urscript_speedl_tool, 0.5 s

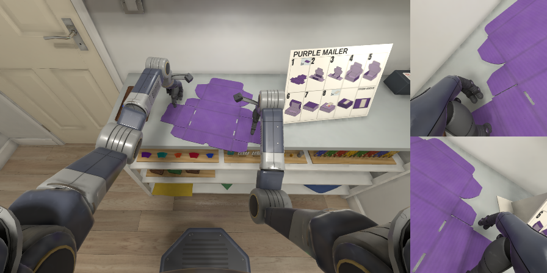R 216 577 474, -3 100 -8, 36 9 93, 96, tips 15 -12 123, 23 106 124, 6 106 125, -10 41 66, -21 39 59. L -133 578 605, -4 98 -17, -18 -18 -97, 47, tips 15 -16 124, 24 -78 125, 6 -77 125, -10 -40 66, -22 -39 60. Base. Head 0 55. Camera 1415, 0 82 57, 100 0 0

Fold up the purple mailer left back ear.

speedl(in_tool([0.006, -0.003, 0.037, 0.00, 0.00, -0.02]), a=5) # right
rq_move(0) # right
set_thumb([0.000, 0.000, 0.000]) # right
set_index([0.000, 0.000, 0.000]) # right
set_middle([0.000, 0.000, 0.000]) # right
set_ring([0.000, 0.000, 0.000]) # right
set_little([0.000, 0.000, 0.000]) # right
speedl(in_tool([-0.004, 0.039, 0.049, 0.01, 0.01, -0.07]), a=5) # left
rq_move(130) # left
set_thumb([0.000, 0.000, 0.000]) # left
set_index([0.000, 0.000, 0.000]) # left
set_middle([0.000, 0.000, 0.000]) # left
set_ring([0.000, 0.000, 0.000]) # left
set_little([0.000, 0.000, 0.000]) # left
set_base([0.000, 0.000, 0.000])
set_head([0.00, 0.00])
